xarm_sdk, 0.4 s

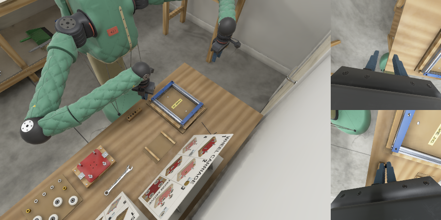R 558 -191 101, 0 0 -100, 87 49 0, 7. L 692 270 152, -1 0 -100, -1 -100 0, 40. Base. Camera 1018 -550 974, -32 37 -87, 74 67 2
right.set_servo_cartesian([557.5, -190.8, 100.7, -180.0, 0.2, 119.4])
right.set_gripper_position(55)
left.set_servo_cartesian([691.8, 270.4, 151.7, 180.0, 0.3, -0.4])
left.set_gripper_position(308)
base.move(0.0, 0.0, 0.0)

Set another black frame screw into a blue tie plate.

right.set_servo_cartesian([570.0, -95.1, 100.0, -180.1, 0.2, 119.4])
right.set_gripper_position(1)
left.set_servo_cartesian([691.8, 271.9, 151.3, 179.9, 0.3, -0.4])
